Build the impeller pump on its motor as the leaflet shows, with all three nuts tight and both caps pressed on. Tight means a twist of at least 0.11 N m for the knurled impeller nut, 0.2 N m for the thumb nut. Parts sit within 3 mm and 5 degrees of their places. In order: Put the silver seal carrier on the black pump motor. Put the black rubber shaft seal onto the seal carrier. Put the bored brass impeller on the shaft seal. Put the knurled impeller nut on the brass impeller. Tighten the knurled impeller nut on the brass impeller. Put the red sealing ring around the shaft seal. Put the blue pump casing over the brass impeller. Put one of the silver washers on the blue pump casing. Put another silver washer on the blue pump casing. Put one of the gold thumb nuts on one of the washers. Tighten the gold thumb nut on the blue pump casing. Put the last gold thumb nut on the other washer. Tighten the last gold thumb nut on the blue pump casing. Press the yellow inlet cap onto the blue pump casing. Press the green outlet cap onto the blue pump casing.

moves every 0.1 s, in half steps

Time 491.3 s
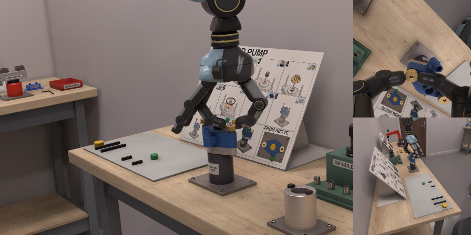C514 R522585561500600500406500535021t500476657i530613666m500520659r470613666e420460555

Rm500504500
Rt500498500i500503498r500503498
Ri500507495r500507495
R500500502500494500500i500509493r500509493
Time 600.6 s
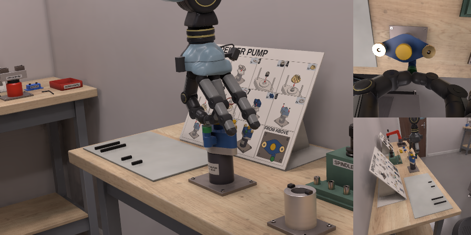C514 R509581561500600500553500415000t500488658i530624657m500507660r470624657e404472536

Rt500511493i500493506m500481488r500493506
R500502500t500515490i500493506m500477483r500492506
R502504498i500492506m500478484r500492506
R502506496i500492506r500492506
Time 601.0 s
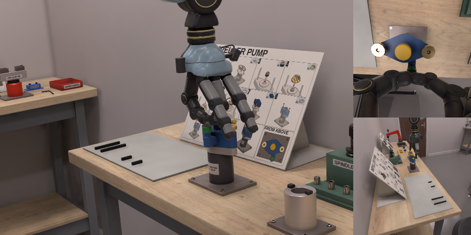C514 R510582561500600500553500415000t500489657i530615665m500506659r470615665e404472536

R502508498i500492506r500492505
R500508500i500492505r500492505
R500508500i500492505r500492505
R500506500i500493504r500492505
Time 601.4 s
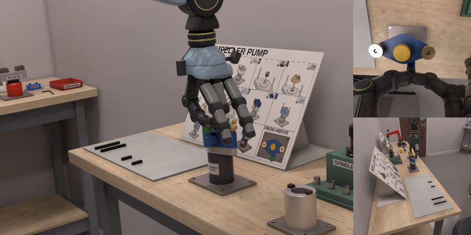C514 R510583561500600500553500415000t500489657i530605671m500506659r470605671e405473535

R500508500i500493504r500492505
R500510500r500492504
Ri500496502
Ri500497501
Rr500498501
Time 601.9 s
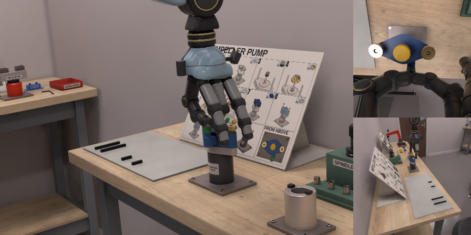C514 R510583561500600500553500415000t500489657i530597675m500506659r470596676e405473535

Ri500497501
R500510500i500497501
R500514500
R500516500
R500518500
R500520500
Rm500479486
Rt500513493
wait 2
R500508500t500508500i500503499m500484495r500503499
R500496500t500481520i500514493m500517519r500514492
